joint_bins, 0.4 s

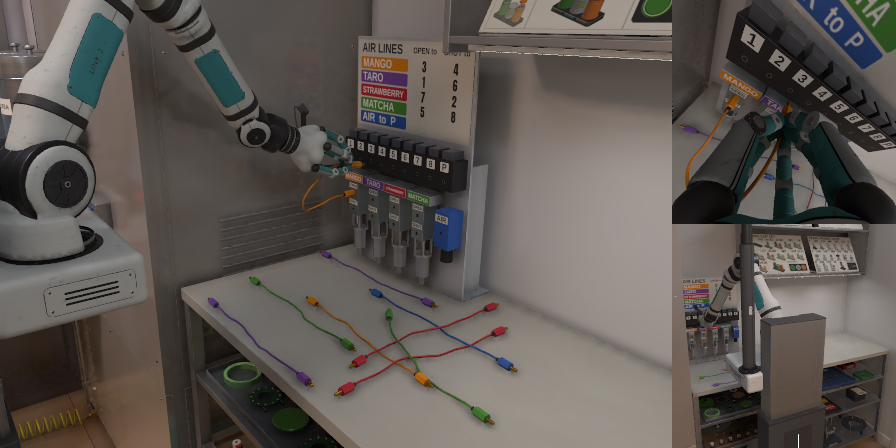R joints -22 25 116 -136 33 -102, 726 163 286, 91 -5 -41, -17 -95 -26, 4, tips 0 -11 148, 11 -3 147, 3 6 145, -7 10 148, -10 -4 148. Torso joints 764. Base. Camera -84 -932 594, 55 77 -32, 81 -58 0

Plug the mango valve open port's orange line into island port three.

128 128 127 128 128 127 0 128 128 128 128 128 128 128 128 128 128 128 128 128 128 128 128 128 128 128
